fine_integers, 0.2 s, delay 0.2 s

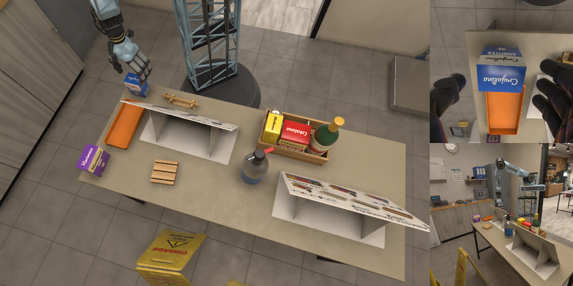R 122 -493 137, 7 -7 -99, 72 69 0, 104, tips 0 -65 176, 30 63 178, 0 63 178, -30 62 178. Camera 937 -462 1003, -36 15 -92, 46 89 -4
12206,-49251,13678,11900,28024,-567,10436,0,-6459,17614,3034,6258,17825,0,6306,17826,-3034,6202,17834

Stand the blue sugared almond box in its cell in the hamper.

12143,-49277,10436,11889,28030,-573,10433,0,-6433,17603,3034,6225,17827,0,6298,17833,-3034,6223,17831
